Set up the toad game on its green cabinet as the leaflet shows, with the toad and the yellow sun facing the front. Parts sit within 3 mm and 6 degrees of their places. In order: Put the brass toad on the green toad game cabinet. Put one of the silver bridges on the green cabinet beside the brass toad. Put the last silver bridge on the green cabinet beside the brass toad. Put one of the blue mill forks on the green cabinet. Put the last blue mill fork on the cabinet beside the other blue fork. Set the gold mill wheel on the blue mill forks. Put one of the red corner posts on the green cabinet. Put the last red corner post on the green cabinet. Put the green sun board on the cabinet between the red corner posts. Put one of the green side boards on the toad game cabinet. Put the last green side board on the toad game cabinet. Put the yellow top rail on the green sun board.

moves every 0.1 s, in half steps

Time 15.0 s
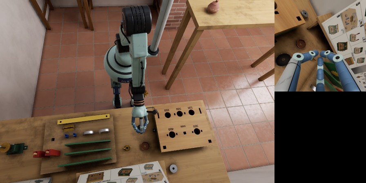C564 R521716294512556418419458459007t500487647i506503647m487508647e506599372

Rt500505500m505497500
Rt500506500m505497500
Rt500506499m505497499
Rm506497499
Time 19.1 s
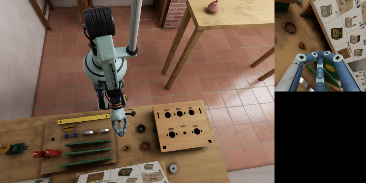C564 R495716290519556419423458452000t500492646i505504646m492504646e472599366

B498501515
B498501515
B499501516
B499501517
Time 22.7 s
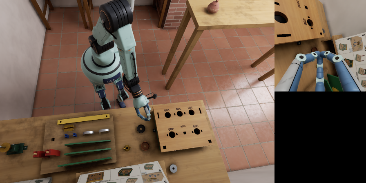C564 R532716313544556430442458430000t500492646i505504647m492503646e486599378

B499501510
B499501511
B499501512
B499500513
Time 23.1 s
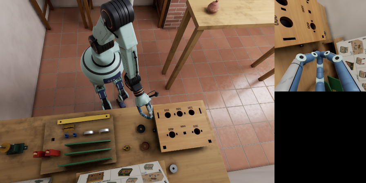C564 R535716316546556431444458428000t500492646i505504647m492503646e488599380

B499500515
B498501516
B498501516
B498501516
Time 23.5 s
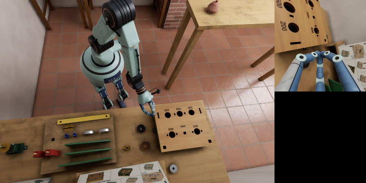C564 R540716321549556433448458426000t500492646i505504647m492503646e489599382

B498501517
B498501518
B499501518
B499501517
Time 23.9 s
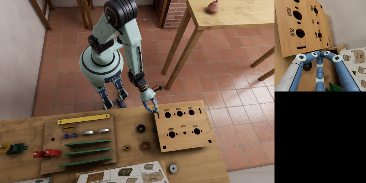C564 R545716326553556436452458423000t500492646i505504647m492503646e491599384

B498501517
B498501517
B498501516
B499501515
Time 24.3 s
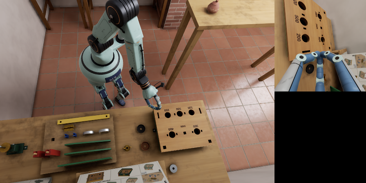C564 R548716330556556439455458421000t500492646i505504647m492503646e492599387

B499501514
B499501513
B499501511
B499500510
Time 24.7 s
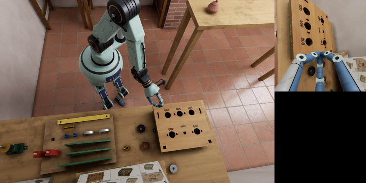C564 R552716335558556441458458419000t500492646i505504647m492503646e494599389

B499500509
B499500508
B499501506
B499500504
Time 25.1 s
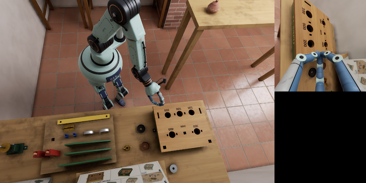C564 R554716337560556442460458418000t500492646i505504647m492503646e494599390

hold
hold
B500501501
B500501503
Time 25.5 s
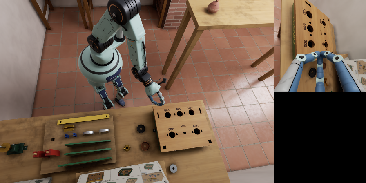C564 R554716337560556443460458418000t500492646i505504647m492503646e494599390

B500500505
B499500507
Rm504498498 B499500508
B499501509
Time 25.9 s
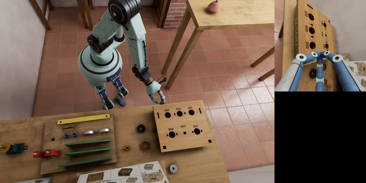C564 R555716340561556444462458417000t500492646i505504647m492503646e494599391

B499501511
B499501512
B499500513
B499501514
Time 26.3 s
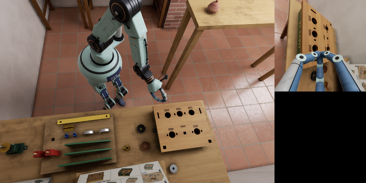C564 R558716344563556446465458416000t500492646i505504647m492503646e495599393

B498501515
B498501516
B498501517
B499501517
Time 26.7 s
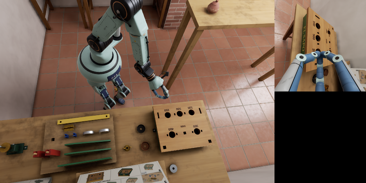C564 R562716350566556449470458414000t500492646i505504647m492503646e496599395

B499501517
B498501518
B498501518
B498501517
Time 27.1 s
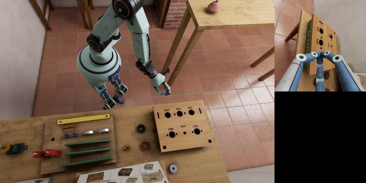C564 R565716357568556453474458413000t500492646i505504647m492503646e497599398

B498501517
B498501517
B499501516
B499501515
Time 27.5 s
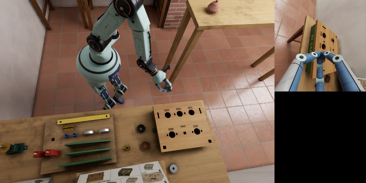C564 R568716363570556456479458412000t500492646i505504647m492503646e498599401

B498500514
B498500514
B499501512
B499501511
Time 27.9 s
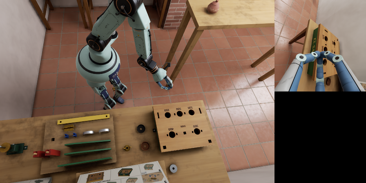C564 R570716368572556459482458411000t500492646i505504647m492503646e499599403

B499501509
B499500508
B500500506
B500500505
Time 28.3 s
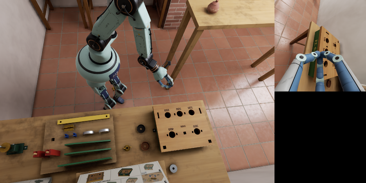C564 R571716370573556461484458411000t500492646i505504647m492503646e499599405

B500500503
hold
B500500501
B499501502
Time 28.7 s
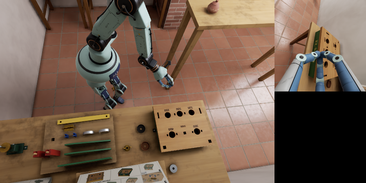C564 R571716371573556461485458410000t500492646i505504647m492503646e499599405

B499501504
B499500506
B500500507
B499500509
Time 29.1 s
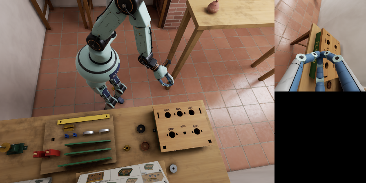C564 R572716373574556463486458410000t500492646i505504647m492503646e499599406

B499501510
B499501511
B499501513
B499501515
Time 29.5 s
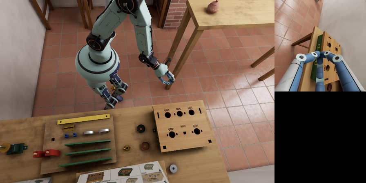C564 R573716378575556465489458410000t500492646i505504647m492503646e500599408

B498501515
B498501515
B498501516
B498501517
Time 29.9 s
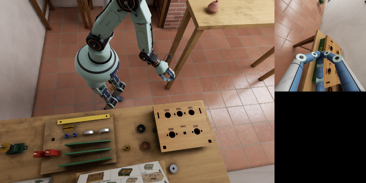C564 R575716385577556469494458409000t500492646i505504647m492503646e500599411

Ri496498498 B498501517
B499501518
B499501518
B498501517
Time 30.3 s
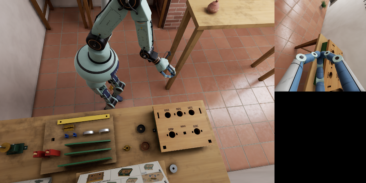C564 R576716392578556473499458409000t500492646i505504647m492503646e500599414

B498500517
B498500516
B498501516
B499501515
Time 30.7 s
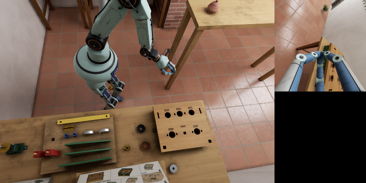C564 R577716398580556477503458409000t500492646i505504647m492503646e500599416

B499501514
B499501512
B499501511
B499500509
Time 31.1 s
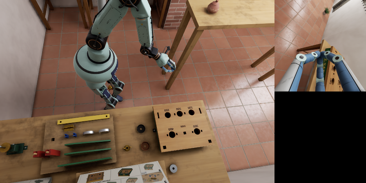C564 R578716403580556480506458409000t500492646i505504647m492503646e500599419

B499500508
B499500506
B500501505
B500501503
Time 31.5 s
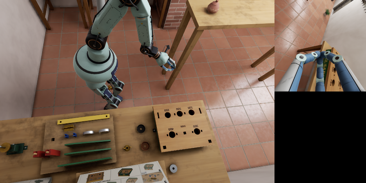C564 R578716406581556481508458410000t500492646i505504647m492503646e500599420

hold
B500500501
B500500502
B499500504
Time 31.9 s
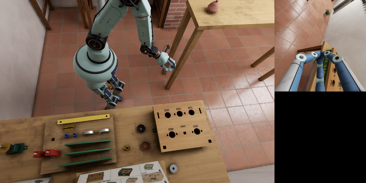C564 R578716406581556482509458410000t500492646i505504647m492503646e500599420

B499500506
B499500508
B499500509
B499501510
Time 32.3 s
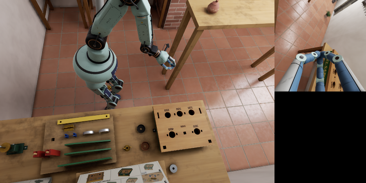C564 R578716409581556484511458410000t500492646i505504647m492503646e500599421

B499501512
B499501513
B499501514
B498501515
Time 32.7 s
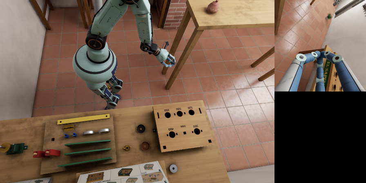C564 R578716415582556487514458410000t500492646i505504647m492503646e499599424

B498501516
B498501517
B499501517
B499501517
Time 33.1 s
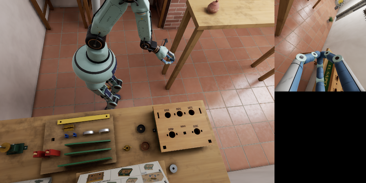C564 R578716422582556491519458411000t500492646i505504647m492503646e499599426

B498501518
B498501518
B498501517
B498500516
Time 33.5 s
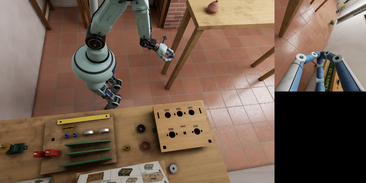C564 R578716429583556495523458412000t500492646i505504647m492503646e498599429

B498500516
B499501516
B499501515
B499501514
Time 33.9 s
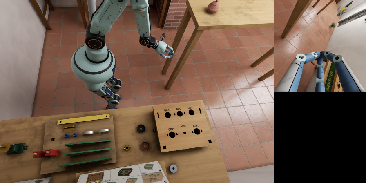C564 R577716435583556499528458414000t500492646i505504647m492503646e497599432

B498501513
B499501511
B499500509
B499500508
